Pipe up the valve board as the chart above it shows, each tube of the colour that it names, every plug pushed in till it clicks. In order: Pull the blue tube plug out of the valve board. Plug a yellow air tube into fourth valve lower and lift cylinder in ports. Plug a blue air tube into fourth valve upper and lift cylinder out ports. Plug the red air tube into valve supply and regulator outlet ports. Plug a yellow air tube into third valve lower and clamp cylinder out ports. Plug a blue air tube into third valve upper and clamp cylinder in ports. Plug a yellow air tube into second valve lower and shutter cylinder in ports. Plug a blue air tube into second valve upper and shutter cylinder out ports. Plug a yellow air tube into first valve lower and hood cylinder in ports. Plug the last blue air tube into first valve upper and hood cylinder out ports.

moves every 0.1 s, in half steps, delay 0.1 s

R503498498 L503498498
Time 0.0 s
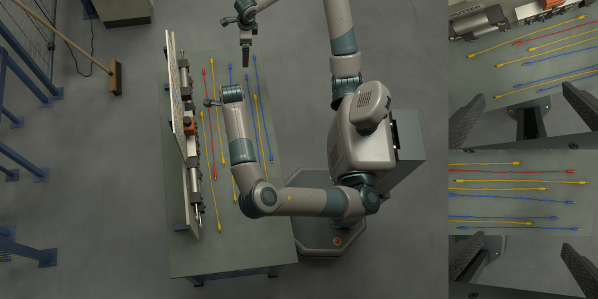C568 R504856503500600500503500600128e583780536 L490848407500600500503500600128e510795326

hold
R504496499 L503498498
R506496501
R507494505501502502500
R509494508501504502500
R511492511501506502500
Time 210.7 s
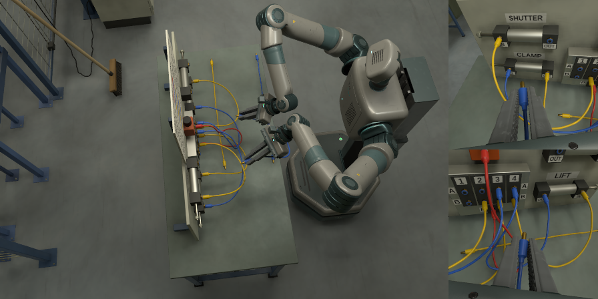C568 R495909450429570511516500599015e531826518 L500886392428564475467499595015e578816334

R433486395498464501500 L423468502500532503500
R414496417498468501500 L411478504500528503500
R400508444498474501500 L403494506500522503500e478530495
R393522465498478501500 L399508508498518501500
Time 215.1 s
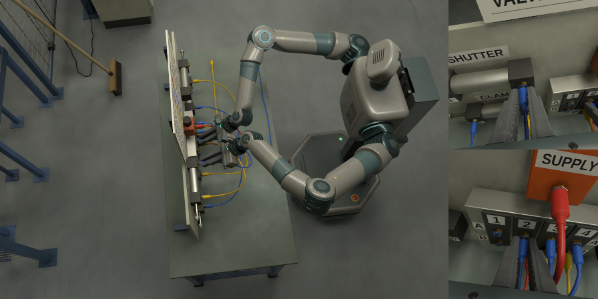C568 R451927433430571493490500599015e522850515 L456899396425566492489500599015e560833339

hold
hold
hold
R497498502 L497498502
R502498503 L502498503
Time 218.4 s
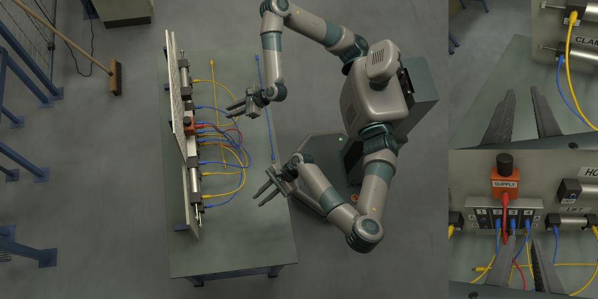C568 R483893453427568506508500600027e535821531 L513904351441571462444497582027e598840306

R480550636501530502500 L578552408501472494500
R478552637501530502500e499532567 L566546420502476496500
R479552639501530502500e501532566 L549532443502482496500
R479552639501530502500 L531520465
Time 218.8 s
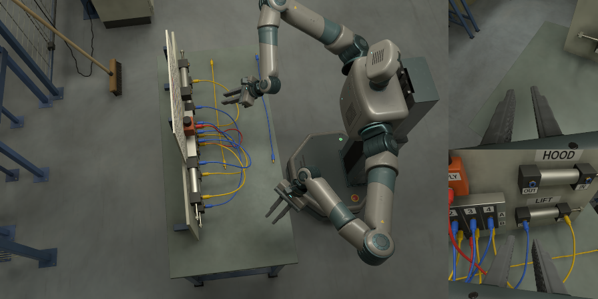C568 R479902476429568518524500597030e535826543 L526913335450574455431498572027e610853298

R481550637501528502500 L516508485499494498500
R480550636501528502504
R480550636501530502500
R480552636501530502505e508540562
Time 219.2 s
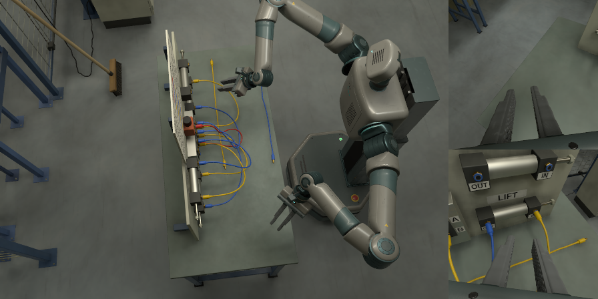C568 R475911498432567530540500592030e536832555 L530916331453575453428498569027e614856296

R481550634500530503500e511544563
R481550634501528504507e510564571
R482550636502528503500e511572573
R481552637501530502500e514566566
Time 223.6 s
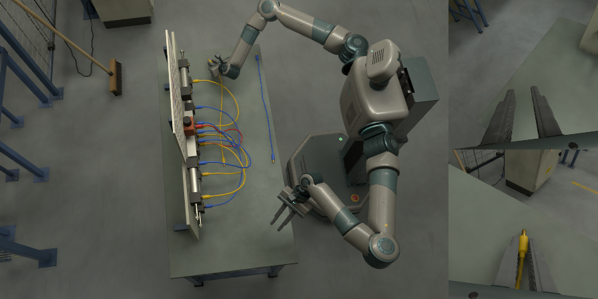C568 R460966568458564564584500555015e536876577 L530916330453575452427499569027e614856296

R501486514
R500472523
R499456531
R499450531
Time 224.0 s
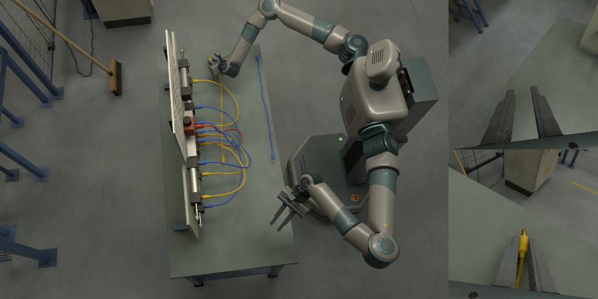C568 R460964570458564564584500555015e537875579 L530916330453575452427499569027e614856296

R499444528501498502500
R499438524502498503500e522488528
R500430526505498503500
R501418527507496505500
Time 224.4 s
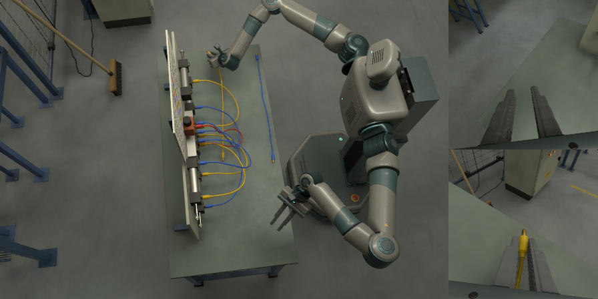C568 R459955574457564564583500555015e541871584 L530916330453574452427499569027e614856296

R500404536508496507500
R500392538508496507500
R498382542508496507500
R498376542508496507500
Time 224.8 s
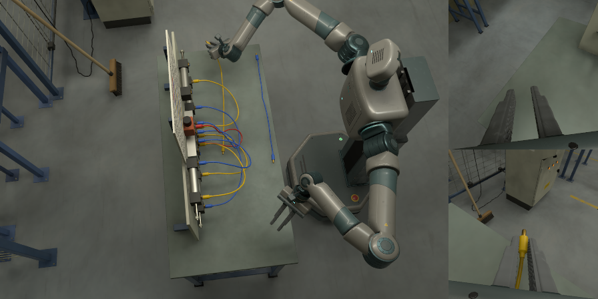C568 R459939580454560565582501558015e546866589 L530916330453574452427499569027e614856296

R500370538511496507500
R500366536512494509500
R501362530513494510500e535452518
R501360527513492510500e538452519
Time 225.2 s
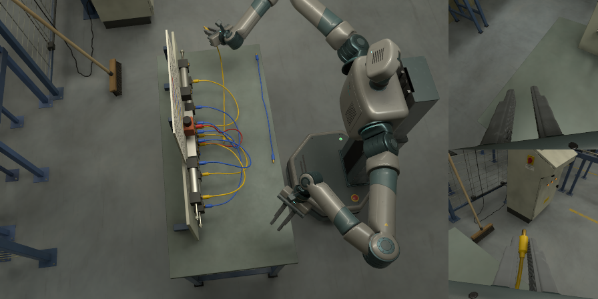C568 R458917586449554567580501560015e553859595 L530916330453574452427499569027e614856296

R499360518513490510500e540452519
R499360511513486513500
R497360502514482514500
R496362495514478514500
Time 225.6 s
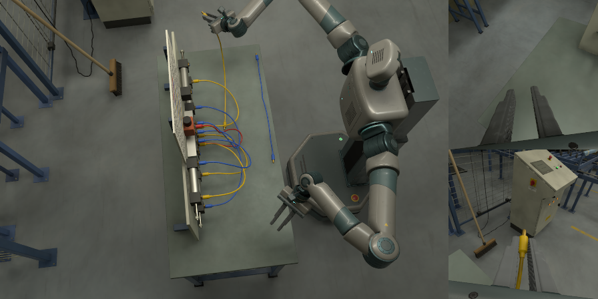C568 R458894589441546567576501565015e560851599 L530916330453574452427499569027e614856296

R497362492512476516500
R497362490512476516500
R496362485514474517500e540478519
R496364482514472517500e541476516
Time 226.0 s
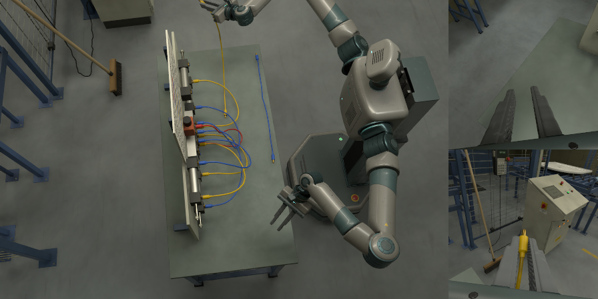C568 R457872588429536561566502575015e568847603 L530916330453574452427499569027e614856296

R496370475514470517500
R496374472511468517500
R495378471510468515500
R496382470508466514500
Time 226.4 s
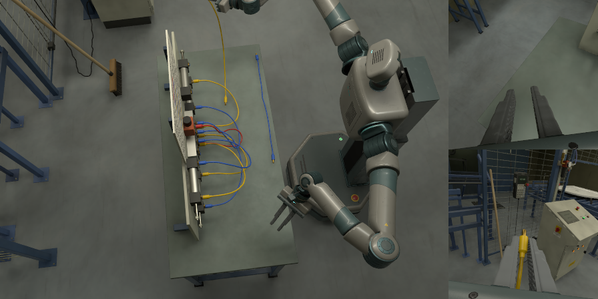C568 R456850584417524550552502586015e575843606 L530916330453574452427499569027e614856296

R496386470508468514500
R500388467507468515500e529488511
R505396461506470513500
R513404452506472511500
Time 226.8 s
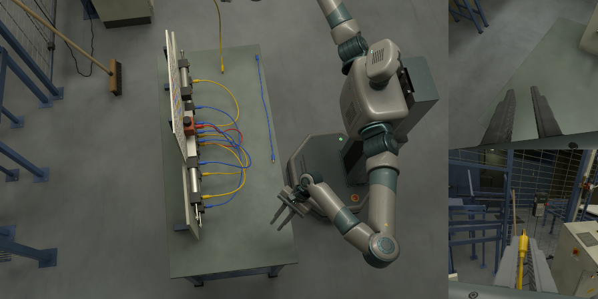C568 R455832578407516534535502594015e580842608 L530916330453574452427499569027e614856296

R524418446505476509500
R530430441503480508500
R536440439501484504500
R539446436500486503500
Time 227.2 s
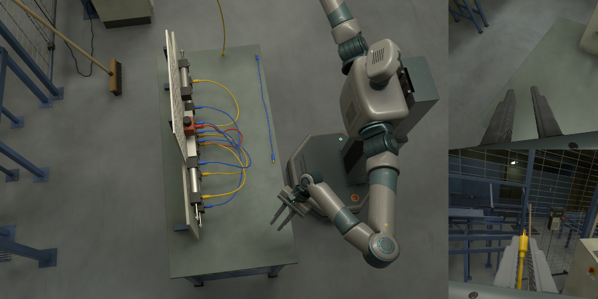C568 R458819570403511522522501598015e583840609 L530916330453574452427499569027e614856296

R542450434500486503500
R545456431501488502500e507472489
R554464419501490502500e504466486
R562472408501492502500e502460480
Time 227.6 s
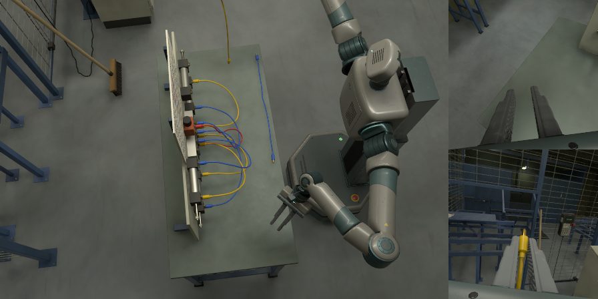C568 R466810557401509514514501599015e585835607 L530916330453574452427499569027e614856296

R568480396500492500500e496456475
R570488389e491450469
R568492383500494500500e486444460
R564496378500494500500e482438451
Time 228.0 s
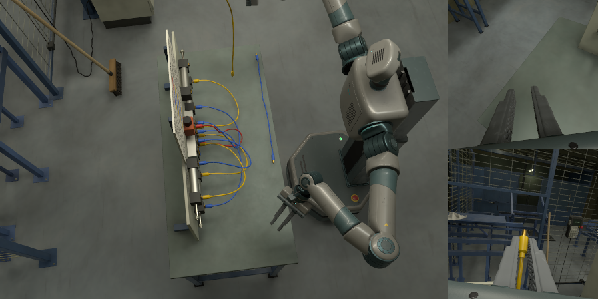C568 R477808539401509510510501599015e584827603 L530916330453574452427499569027e614856296

R557498376e476432440
R553498374500496500500e471428431
R549498372500496500500e469426422
R548498370500496500500e469426415
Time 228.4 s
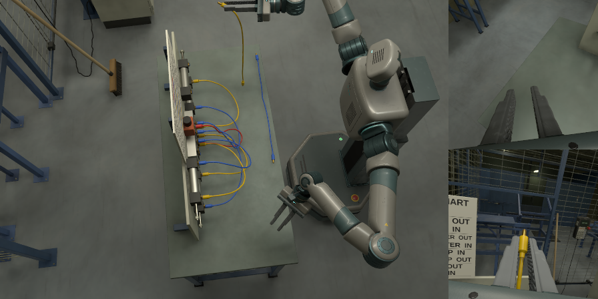C568 R485808520401508508508501600015e581818595 L530916330453574452427499569027e614856296

R545498370500496500500e470426407
R541500371499496498500e469430400
R534502369500496500500e469432392
R527504367500496500500
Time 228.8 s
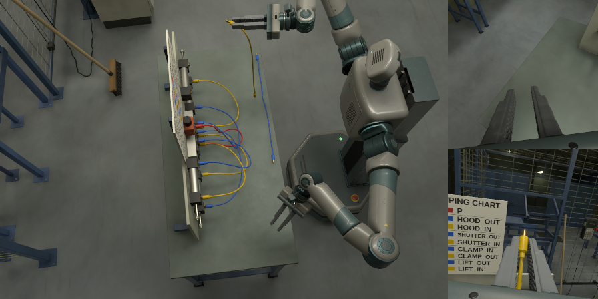C568 R492808499401509506506501600015e576806580 L530916330453574452427499569027e614856296

R523504365500496500500
R520504364500496500500
R519506363500496500500e471456370
R518506364500496500500e476462366
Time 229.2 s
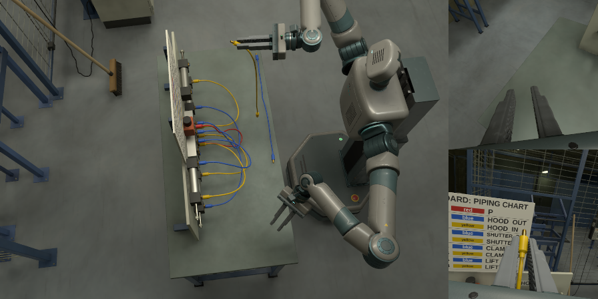C568 R495809476400509504504501600015e571796560 L530916330453574452427499569027e614856296

R518506364500496500500
R519506366500496500500
R519504366500496500500
R518504364
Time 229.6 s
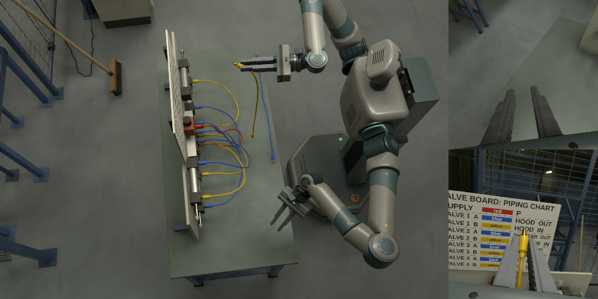C568 R498810452400509503503500600015e568790537 L530916330453575452427499569027e614856296

R518504364500496500500
R519506366498496501500
R518506371498496501500
R517506377500496503500
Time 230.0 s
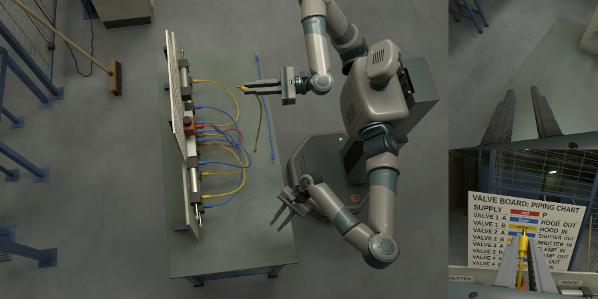C568 R501811426400509501501501600014e566789510 L530916330453575452427499569027e614856296

R515506394
R514508408
R512510424500498500500
R511512433
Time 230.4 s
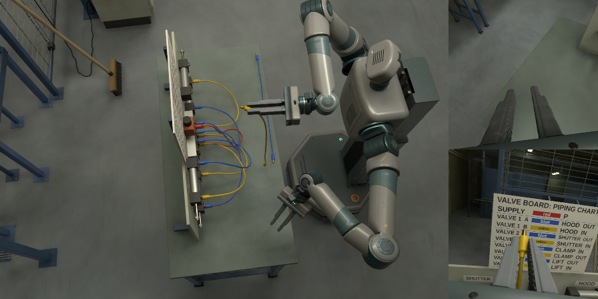C568 R503813411400509500500500600014e567790497 L530916330453575452427499569027e613856296

R510512441500500500500
R509512450500502500500
R508508468
R506504485
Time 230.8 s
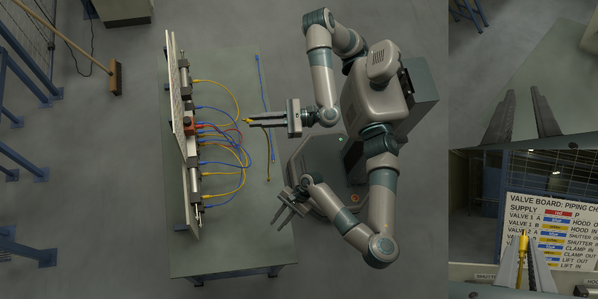C568 R504815401400509501501500600014e568793485 L530916330453574452427499569027e613856296

hold
hold
hold
hold
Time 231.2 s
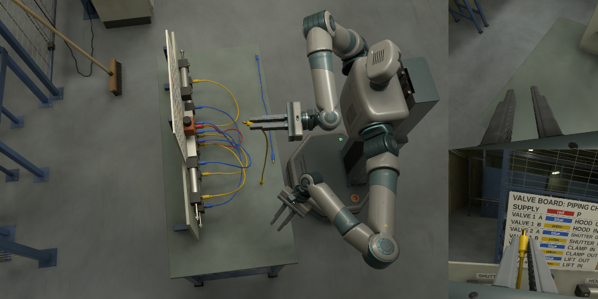C568 R504815400400509501501500600014e569794483 L530916330453574452427499569027e613856296

hold
hold
R505498503
hold
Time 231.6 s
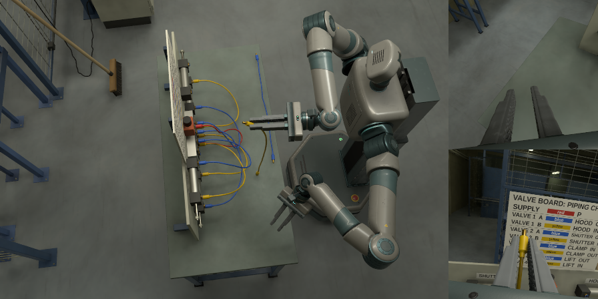C568 R504815399400509501501500600014e569794483 L530916330453575452427499569027e613856296

hold
hold
hold
hold
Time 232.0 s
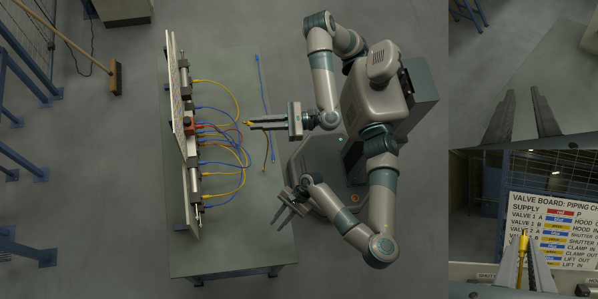C568 R504815399400509501501500600014e569794483 L530916330453575452427499569027e613856296

R503504510499506498500
R502510519499510498500
R501518537498516497500
R501522556499520496500
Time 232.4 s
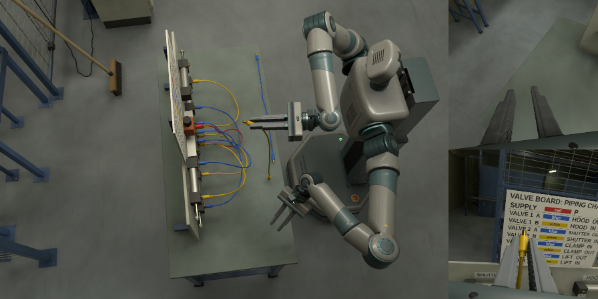C568 R504817401401510504504501600014e569794482 L530916330453575452427499569027e613856296

R499524572499522496500
R498524581499524496500
R497526589499526496500e501492517
R498528598498528494500e516482518
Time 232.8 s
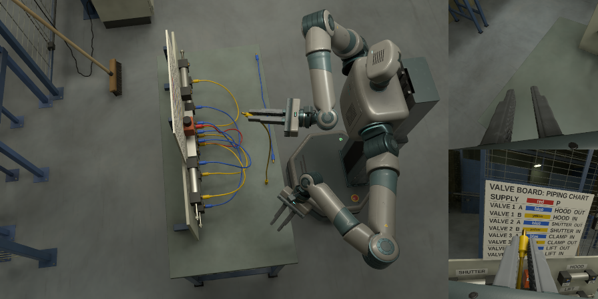C568 R503821412402512516517501599014e568794484 L530916330453575452427499569027e613856296

R500534610497530492500e520478525
R500540622495532491500e525476529
R500546632495534491500e513482533
R500552635494536489500e515482532
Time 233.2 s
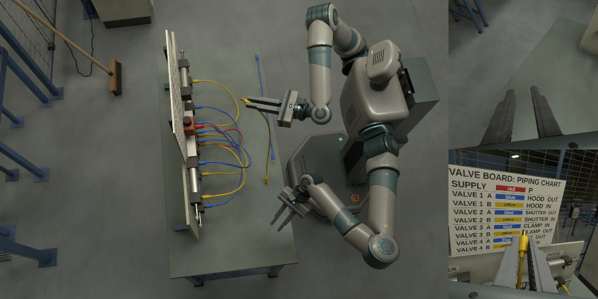C568 R503828433407517534535502594014e572789490 L530916330453575452427499569027e613856296

R501554637494536489500e511484530
R501558634493536488500e499492534
R503560633493536488500e487498538
R504564632493536488500e495496532
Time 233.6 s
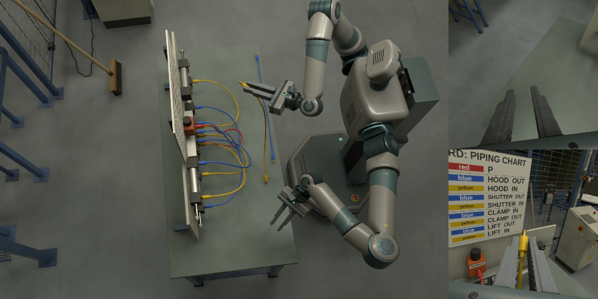C568 R502836452416522549551502586015e573787495 L530916330453575452427499569027e613856296

R503570630493534488500e492498532
R507576625491534489500e482506535
R506584617490532487500e463516540
R507590612489530489500
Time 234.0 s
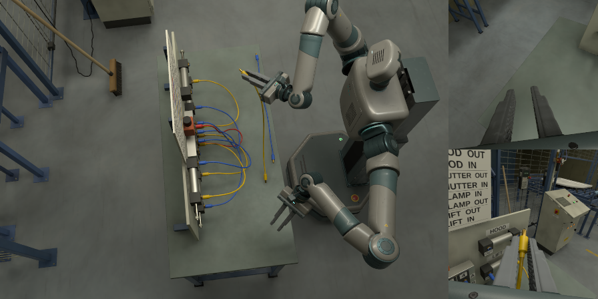C568 R502849473428530563567502574015e572787501 L530916330453575452427499569027e614856296

R506594607489528489500
R506598605490526490500
R508598603490526490500
R508600601490526490500e447538546
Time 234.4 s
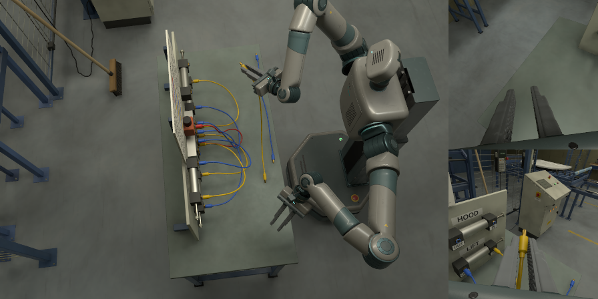C568 R503867493443539572579502561015e562792511 L530916330453575452427499569027e614856296

R508602598488524491500e447540549
R507604596488524491500e444548555
R508608591488522491500e434560562
R507610586488520491500
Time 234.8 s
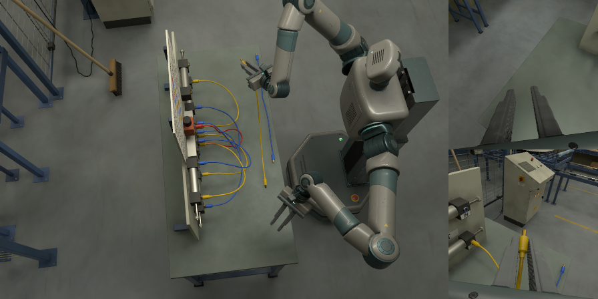C568 R503882507454545576586501551015e555797518 L530916330453575452427499569027e614856296

R506612579489518493500
R506612572488516494500
R506614566489514496500
R508614565489514496500 L503500508500498500497
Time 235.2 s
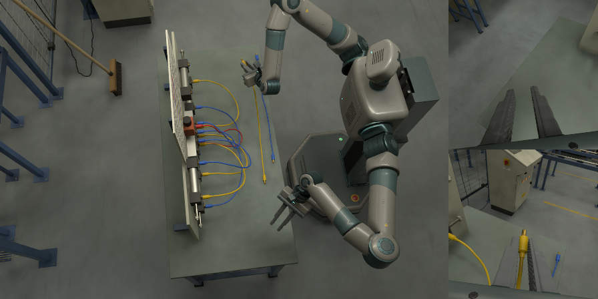C568 R504903521465552578591501541015e543810530 L530916330453575452427499569027e614856296

R507614563489514496500e451582557 L498510540500488500500
R508612562488514494500e452594568 L494522576498476501497
R507614561488514494500 L490532607497466500500
R506612559489512496500e462596565 L487536620497462500496
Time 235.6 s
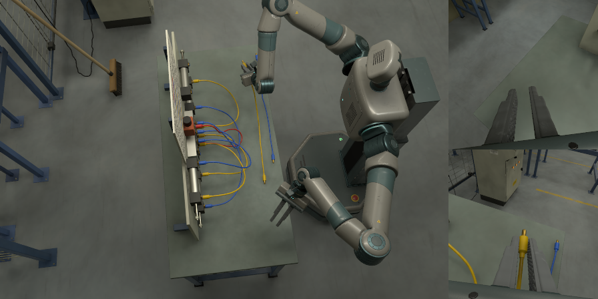C568 R505922531473558577594500533015e535825540 L529919339459574447420499561021e597849303

R506594546490510497500e471584554 L488538621497462500500
R507574535493508498500e478576550 L492538619497460500497
R507558525494506499500e485562540 L494536619497462500500e339490647
R507554522494504499500e488556533 L494538622497462500497e357480658
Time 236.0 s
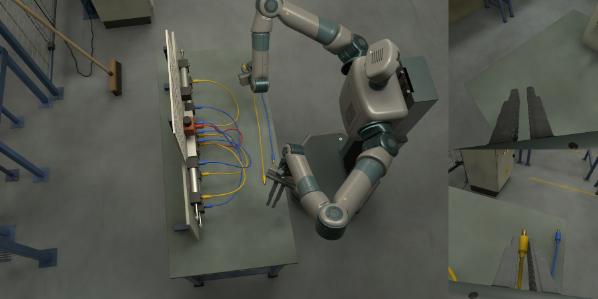C568 R505935537478561576596500528015e531835547 L527925357470573439410500544014e573844319

R506554523494504499500e489558534 L493538623498462501500e377488661
R505554522494504499500e491566540 L493538623498460501500e394494660
R505548519494504499500e493560536 L491538621498460501500e410512650
R504538515 L492538619498462501497e423522642
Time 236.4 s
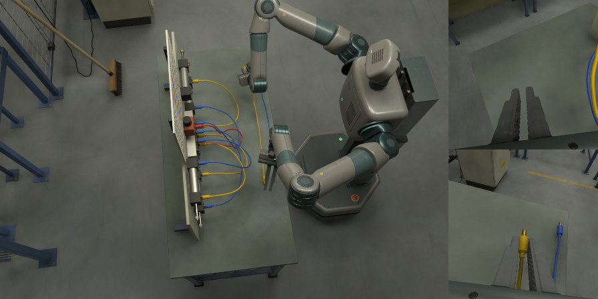C568 R506946541481564574597500525015e529847555 L525932379487572432402500519011e547842353

R505522509497502500500 L494544609498464501500e437522639
L497552594500466500500e450526624
L500566568500468500500e459544593
L502574542500472500500e467562562
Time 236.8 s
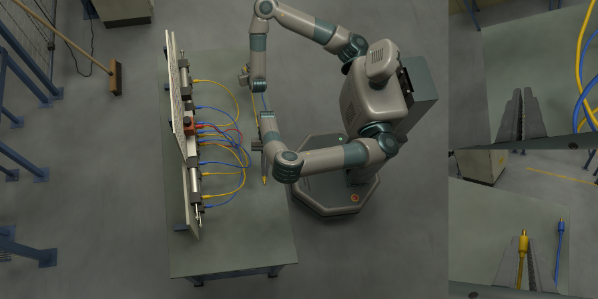C568 R506949543481565574597500525015e529850556 L524939395500571429400500501005e539845370

L503560520500480500500e479550532
Le490530513
hold
L503500500501500502500
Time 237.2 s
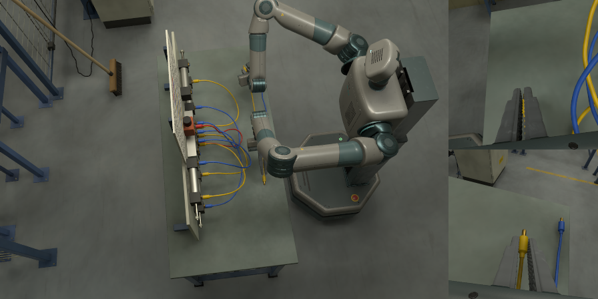C568 R506949543481565574597500525015e529850556 L524948399508570429401501489005e535853378

hold
R502498499
hold
hold
R499498496 L502500496
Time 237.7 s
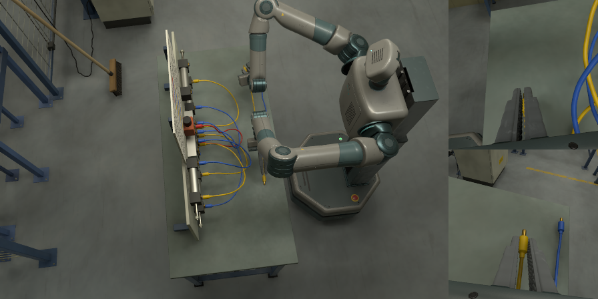C568 R506949543481565574597500524015e529850556 L524948399507571430401500490005e535853378

hold
hold
hold
hold
L503514495500504500511
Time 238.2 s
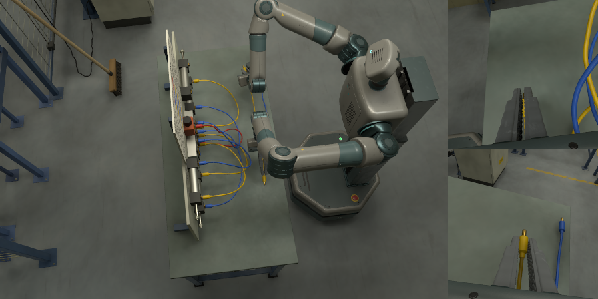C568 R506949542481565574597500524015e529850556 L524949399507571430401500490005e535853377

L505532491500510500522
R503498498 L507546487500512500500
L507550487501512502500
L507552489500510500500
